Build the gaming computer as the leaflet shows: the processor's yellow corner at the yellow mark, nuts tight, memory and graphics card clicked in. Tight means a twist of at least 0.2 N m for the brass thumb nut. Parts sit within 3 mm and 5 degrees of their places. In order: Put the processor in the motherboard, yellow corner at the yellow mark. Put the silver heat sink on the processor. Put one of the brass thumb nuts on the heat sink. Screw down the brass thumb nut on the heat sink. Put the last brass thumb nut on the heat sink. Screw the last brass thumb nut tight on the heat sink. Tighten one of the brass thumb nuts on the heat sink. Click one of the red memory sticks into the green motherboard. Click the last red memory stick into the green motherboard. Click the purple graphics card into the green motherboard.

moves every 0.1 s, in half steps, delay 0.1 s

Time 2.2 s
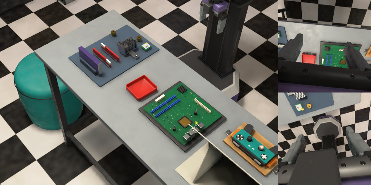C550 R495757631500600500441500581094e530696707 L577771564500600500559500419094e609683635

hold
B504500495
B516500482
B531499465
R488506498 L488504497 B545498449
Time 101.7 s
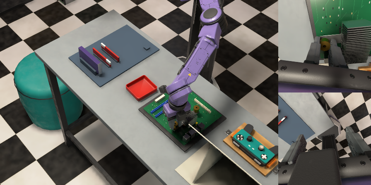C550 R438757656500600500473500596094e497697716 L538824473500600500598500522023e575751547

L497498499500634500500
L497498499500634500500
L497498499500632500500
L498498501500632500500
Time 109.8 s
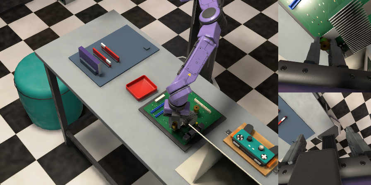C550 R438757656500600500473500596094e497698716 L538823473500600501594500466023e574751547

L497498499498634501500
L497498499500632500500e504508500
L498498501500632500500
L498498501501632502500
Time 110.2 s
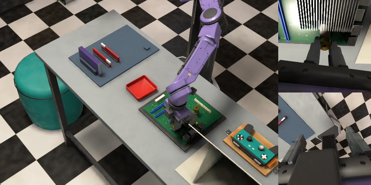C550 R438757656500600500473500596094e497698716 L538823473500600500546500411023e575751547

L498498501501632502500
L498498501501632502500
L498498501500634500500
L498498501500634500500
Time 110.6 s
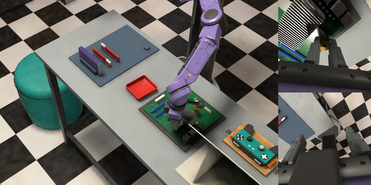C550 R438757656500600500473500596094e497698716 L538823473500600500466500406023e576752547

L499498503500634500500
L499498503501632502500
L499498503501632502500
L501498502501632502500
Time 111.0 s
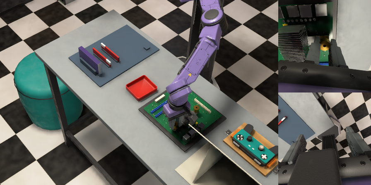C550 R438757656500600500473500596094e497698716 L538823473500600500407500463023e576752547

L501498502498634501500
L501496502498626501500
L501496502500586500500
L501496502500542500500
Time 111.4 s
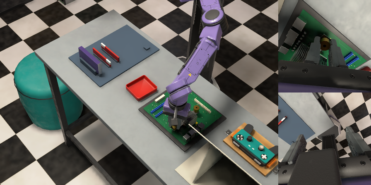C550 R438757656500600500473500596094e497698716 L538823473500600500414500551023e577753547

hold
hold
hold
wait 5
L502494504500500500515
